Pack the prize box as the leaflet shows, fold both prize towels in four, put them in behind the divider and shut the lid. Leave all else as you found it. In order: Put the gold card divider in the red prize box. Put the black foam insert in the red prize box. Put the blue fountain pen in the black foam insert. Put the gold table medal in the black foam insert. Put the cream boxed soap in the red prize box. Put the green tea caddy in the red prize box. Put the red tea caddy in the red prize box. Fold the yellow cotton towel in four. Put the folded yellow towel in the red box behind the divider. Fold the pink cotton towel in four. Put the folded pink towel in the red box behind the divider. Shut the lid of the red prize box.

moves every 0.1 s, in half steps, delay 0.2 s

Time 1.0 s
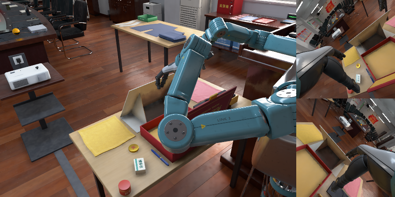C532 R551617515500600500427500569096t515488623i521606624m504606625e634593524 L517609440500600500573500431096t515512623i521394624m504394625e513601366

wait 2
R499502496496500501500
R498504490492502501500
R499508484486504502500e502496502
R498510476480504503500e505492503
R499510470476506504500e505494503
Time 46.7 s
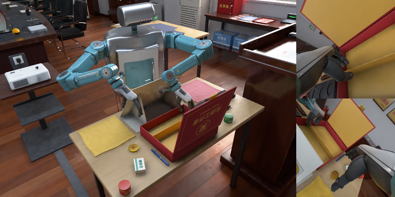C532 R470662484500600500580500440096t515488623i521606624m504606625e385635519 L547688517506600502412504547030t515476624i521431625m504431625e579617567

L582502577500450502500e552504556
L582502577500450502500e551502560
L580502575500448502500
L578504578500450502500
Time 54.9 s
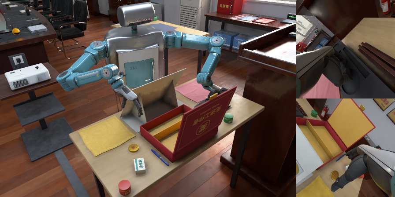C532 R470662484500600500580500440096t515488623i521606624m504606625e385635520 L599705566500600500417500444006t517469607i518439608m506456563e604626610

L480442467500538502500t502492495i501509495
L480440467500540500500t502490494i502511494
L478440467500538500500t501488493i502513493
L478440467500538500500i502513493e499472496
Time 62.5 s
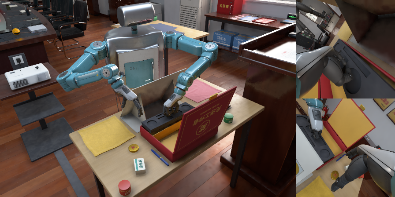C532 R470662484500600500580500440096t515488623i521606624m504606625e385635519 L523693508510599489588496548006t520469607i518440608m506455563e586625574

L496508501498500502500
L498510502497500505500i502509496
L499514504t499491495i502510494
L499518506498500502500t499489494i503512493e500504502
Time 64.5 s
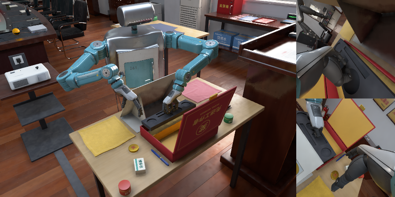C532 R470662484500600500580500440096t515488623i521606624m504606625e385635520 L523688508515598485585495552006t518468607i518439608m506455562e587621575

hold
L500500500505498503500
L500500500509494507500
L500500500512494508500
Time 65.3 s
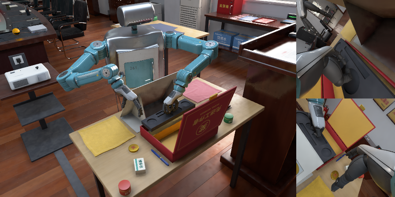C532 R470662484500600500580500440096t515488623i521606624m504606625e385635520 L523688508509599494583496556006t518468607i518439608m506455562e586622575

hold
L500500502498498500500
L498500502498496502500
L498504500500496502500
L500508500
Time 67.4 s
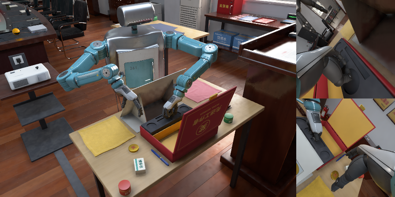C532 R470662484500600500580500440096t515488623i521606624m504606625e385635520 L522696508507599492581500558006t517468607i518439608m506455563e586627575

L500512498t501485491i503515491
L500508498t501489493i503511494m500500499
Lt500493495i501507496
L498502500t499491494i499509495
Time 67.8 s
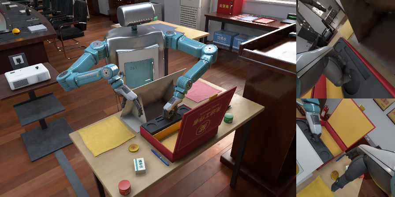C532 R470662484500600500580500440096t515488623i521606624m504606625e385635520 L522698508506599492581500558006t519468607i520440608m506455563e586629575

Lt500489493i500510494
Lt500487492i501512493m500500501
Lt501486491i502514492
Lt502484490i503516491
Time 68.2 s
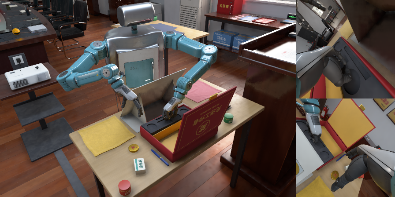C532 R470662484500600500580500440096t515488623i521606624m504606625e385635520 L522699508506599492581499558006t517468607i519440608m506455562e586629575

Li503516490
L500502498503500495500i503516490
L500506500507500493500
L498514500
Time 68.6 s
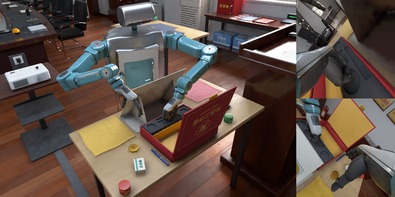C532 R470662484500600500580500440096t515488623i521606624m504606625e385635520 L522699508507599492581499558006t519468607i520440608m506455563e585629574

L500520500502500498500t501485491i502514491
L500524500t502484490i503515491
L500524500t501485491i502514492
L500524500t501487492i501512493
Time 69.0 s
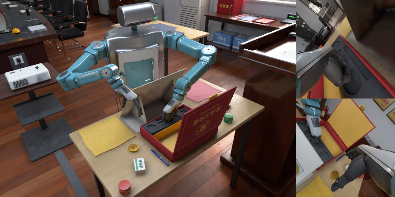C532 R470662484500600500580500440096t515488623i521606624m504606625e385635520 L522702508510599495581495558006t518469608i519440608m506455563e584630573

L500522500t501489493i502511494m500500499
L500518498t502487492i503512493
L500512498t502486492i503514492
Lt500490494i500510494
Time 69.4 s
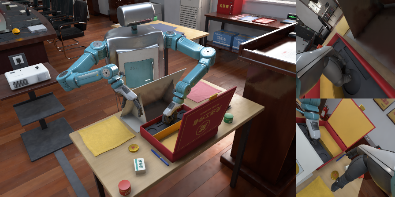C532 R470662484500600500580500440096t515488623i521606624m504606625e385635520 L522707508510599495581495558006t518468607i519440608m506455562e583633573

Lt499489494i498511494
Lt499487493i498512493m500500501
Lt501486492i502514492
L500500500t502484490i503516490
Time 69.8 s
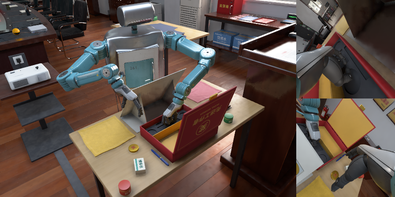C532 R470662484500600500580500440096t515488623i521606624m504606625e385635520 L522708508510599495581495558006t517469607i518440608m506455562e583633573

Lt502483490
Li503516490
hold
hold
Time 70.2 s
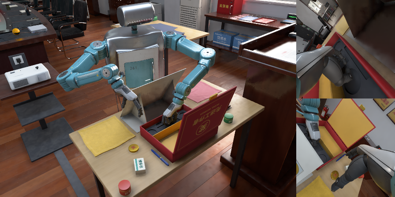C532 R470662484500600500580500440096t515488623i521606624m504606625e385635520 L522707508510599495581495558006t519469607i520440608m506455563e583633573

Lt501490495i501509495
Lt501499500i501501500
Lt501501500i501499500
Lt500502500i500498500
L500502500t500503500i500497500
Lt500503500i500497500
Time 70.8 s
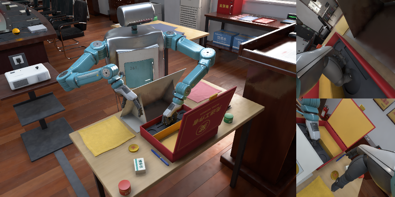C532 R470662484500600500580500440096t515488623i521606624m504606625e385635520 L522707508510599495581495558007t519469607i520439608m506455563e583633573

Lt499507500i499492500m500501504
Li498493500m500502507
Lt498504500i497495500m500502508
Lt499501499m500500506
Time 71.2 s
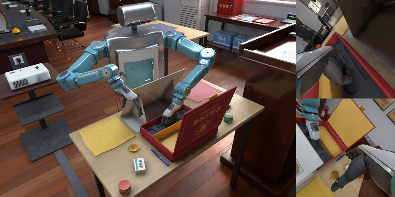C532 R470662484500600500580500440096t515488623i521606624m504606625e385635520 L522708508510599495581495558016t518475607i520433608m506456565e583633573

Lm500499504
hold
L502490500m500500502
L508472499500498500500
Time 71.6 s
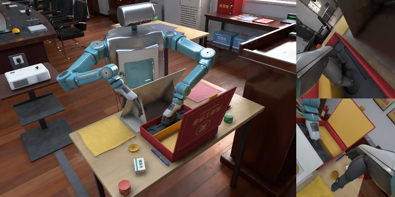C532 R470662484500600500580500440096t515488623i521606624m504606625e385635520 L522708508510599495581495558019t517477606i517430608m506456573e583633573

L519452495500490502500
L539440491501480504500
L557434488503472504500
L565430489503468504500
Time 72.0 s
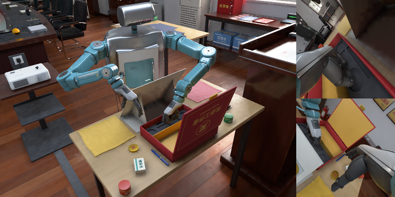C532 R470662484500600500580500440096t515488623i521606624m504606625e385635520 L525701507509599495578496562019t517477606i517430608m506456574e586629575

L560428494501466506500e530460533
L548428508501466506500e529458536
L537428526503466506500
L524428543501466506500
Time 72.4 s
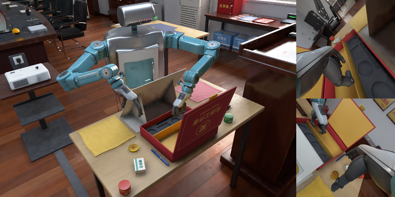C532 R470662484500600500580500440096t515488623i521606624m504606625e385635520 L537686506506600498562498578019t517477606i517430608m506456574e593621583

L515430554501466506500
L508434557501468506500
L505442554501472504500
L501456542501480504500
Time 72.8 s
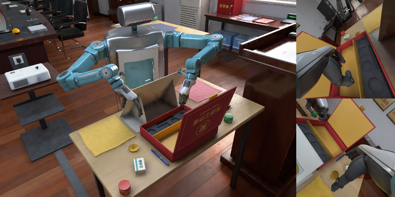C532 R470662484500600500580500440096t515488623i521606624m504606625e385635520 L542671515502600500541499591019t517477606i517430608m506456574e599615594

L500472526502488502500
hold
L500498502
L500500500500500500500
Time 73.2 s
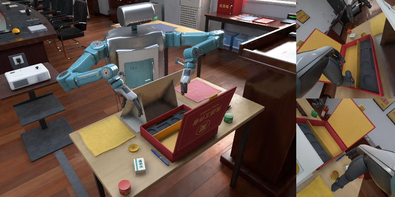C532 R470662484500600500580500440096t515488623i521606624m504606625e385635520 L542663523500600500528500596019t517477606i517430608m506456574e600612599

hold
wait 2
B501498508
B502493523
B503488540
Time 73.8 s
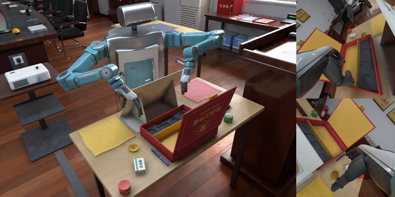C532 R470662484500600500580500441096t515488623i521606624m504606625e385635519 L542662523500600500528500596019t517477606i517430608m506456574e600612600

B505484553
B506482562
B507481565
B506481562
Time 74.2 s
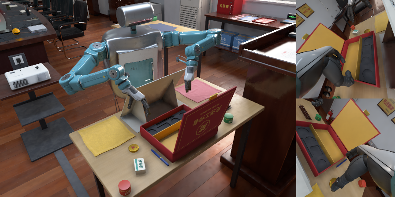C532 R484662482500600500587500452096t515488623i521606624m504606625e397635504 L550662531500600500515500599019t517477606i517430608m506456574e597612616

B505483555
B504487543
B503492527
B501497512
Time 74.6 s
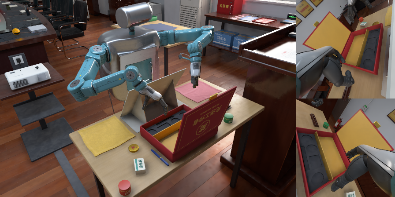C532 R503662483499600500595501468096t515488623i521606624m504606625e412635489 L559662542500600500497500600019t517477606i517430608m506456574e591612633

B500497511
B499493524
B499488542
B499483556
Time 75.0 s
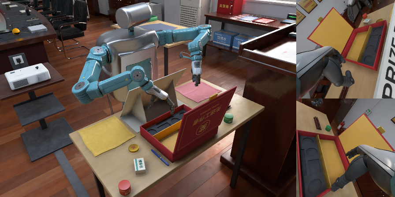C532 R509662484500600500596500473096t515488623i521606624m504606625e417635485 L562663546500600500492500600019t517477606i517430608m506456574e588612639

B500480564
B500480565
B500481562
B499484554
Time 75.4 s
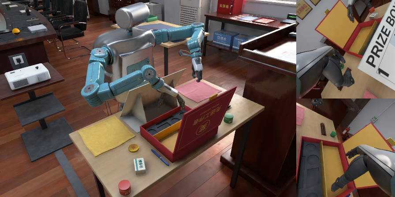C532 R524662490500600500600500490096t515488623i521606624m504606625e435635475 L566662561500600500475500597019t517477606i517430608m506456574e575612658

B499488542
B500493525
hold
hold
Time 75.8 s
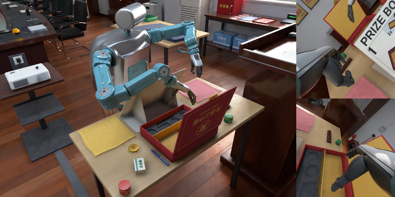C532 R537662498499600500600501505096t515488623i521606624m504606625e449635471 L567662574500600500461500592019t517477606i517430608m506456574e564612670

hold
hold
hold
R487508482500494500500
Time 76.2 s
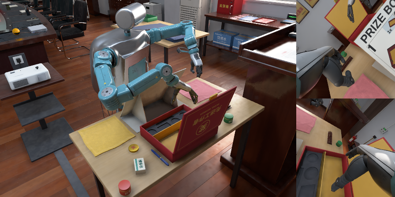C532 R537662498500600500600500506096t515488623i521606624m504606625e449635471 L568663575500600500460500592019t517477606i517430608m506456574e564612670

R471516460500490500500
R455526441500484500500
R445532430500480500500
R440536423500480500500
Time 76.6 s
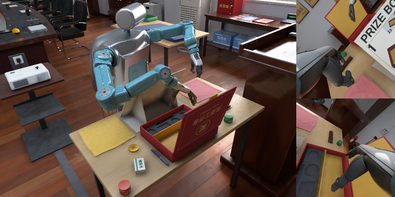C532 R534664493500600500599500511096t515488623i521606624m504606625e441635469 L568663575500600500460500592019t517477606i517430608m506456574e564612670

R438536421500480500500
R438536421500478500500
R438536421500478500500
R438536423500478500500
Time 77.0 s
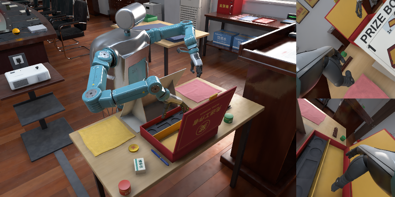C532 R521672477500600500597500526096t515488623i521606624m504606625e426635468 L568663575500600500460500592019t517477606i517430608m506456574e564612670

R438536423500478500500
R440536421500478502500
R439536419500478502500
R440536421498478500500
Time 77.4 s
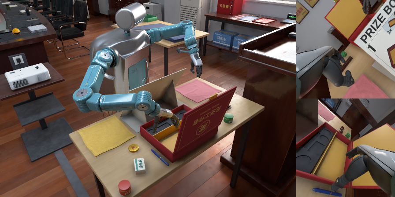C532 R508679461500600500591500541096t515488623i521606624m504606625e419635469 L568663575500600500460500592019t517477606i517430608m506456574e564612670

R440536425498478500500e506502499
R446542432498480500500
R458548442498484500500
R474550466500490502500
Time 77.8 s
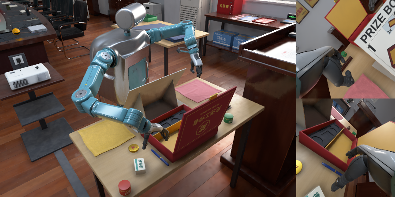C532 R495687444500600500584499555096t515488623i521606624m504606625e420636469 L568663575500600500460500592019t517477606i517430608m506456574e564612670

R490544488
R498528498
R498510500498500500500
hold
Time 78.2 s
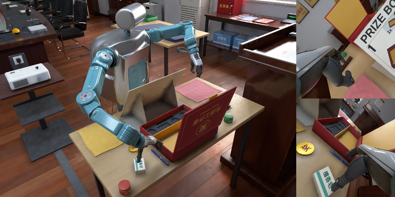C532 R491697438500600501580499560096t515488623i521606624m504606625e424640470 L568663575500600500460500592019t517477606i517430608m506456574e564612670

hold
hold
hold
Ri499500500m500493500
Ri497500500m500467494
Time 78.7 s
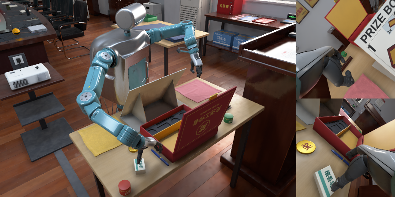C532 R490697438500600500580500560096t515488623i521606624m504606625e423640470 L568663575500600500460500592019t517477606i517430608m506456574e564612670

Ri495500500m501445473
Ri495500500m502450457
Rm502473461
hold
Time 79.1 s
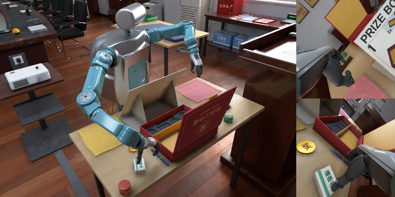C532 R490697438500600500580500560075t515488623i516605624m505551599e423640470 L568663575500600500460500592019t517477606i517430608m506456574e564612670

Rm500497492
Rm500500495
Rm500500496
hold
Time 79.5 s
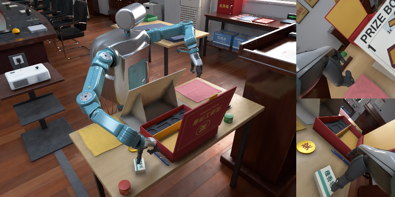C532 R490697438500600500580500560071t515488623i515605624m506543577e423640470 L568663575500600500460500592019t517477606i517430608m506456574e564612670

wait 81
Rt502511501
Rt503519503
Rt504536503
Rt503532501
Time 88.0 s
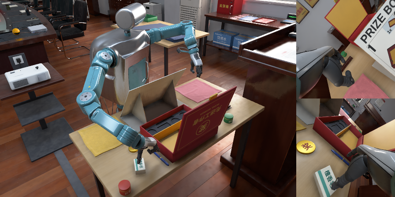C532 R490697438500600500580500560061t517498625i515605624m506543574e423640470 L568663575500600500460500592019t517477606i517430608m506456574e564612670

Rt503528499
hold
hold
hold
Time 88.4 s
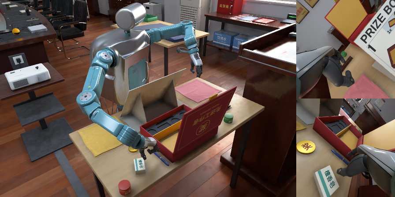C532 R490697438500600500580500560027t521533626i515605624m506543574e423640470 L568663575500600500460500592019t517477606i517430608m506456574e564612670

hold
R507514505
R512526512
R513534516
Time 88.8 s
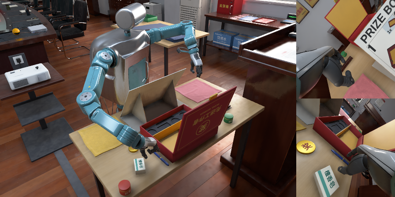C532 R491698439500600500580500560024t521535625i515605624m506543574e424640470 L568662575500600500460500592019t517477606i517430608m506456574e564612670

R513532514
R510528510
R507524507
R505516503
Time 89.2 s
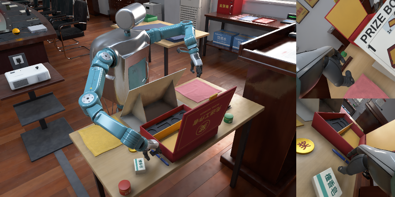C532 R493704441500600500580500560024t521536625i515605624m506543574e425643470 L568663575500600500460500592019t517477606i517430608m506456574e564612670

hold
hold
R500498500
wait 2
R500500500
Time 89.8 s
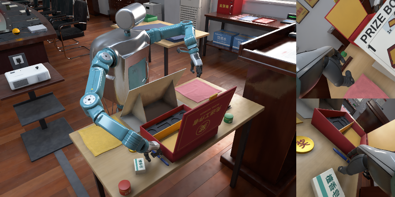C532 R494706442500600500580500560024t521536625i515605624m506543574e426644471 L568663575500600500460500592019t517477606i517430608m506456574e564612670

R500504500
R500508500
R500508500
R500508500
R500508500
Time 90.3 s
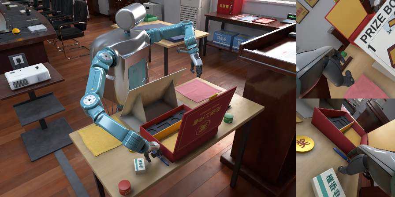C532 R494707442500600500580500560024t521536625i515605624m506543574e426645471 L568663575500600500460500592019t517477606i517430608m506456574e564612670

R500508500
R502508500
R502508502
R500500500t499500499
